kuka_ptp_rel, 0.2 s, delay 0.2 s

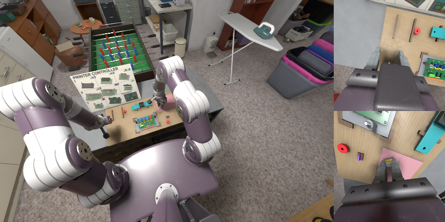R joints -7 46 18 90 0 25 65, 482 -137 66, 1 0 -100, 85 52 1, 17. L joints 10 20 31 120 -1 -21 -9, 438 255 132, 48 8 -87, 3 -100 -8, 49. Torso joints 828. Base. Camera 7 -22 808, 48 -17 -86, -33 -94 0

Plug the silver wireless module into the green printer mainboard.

R: PTP_REL {A1 -2.23, A2 -4.05, A3 0.25, A4 3.23, A5 0.09, A6 0.55, A7 -6.98}
R: GRIP(0.1)
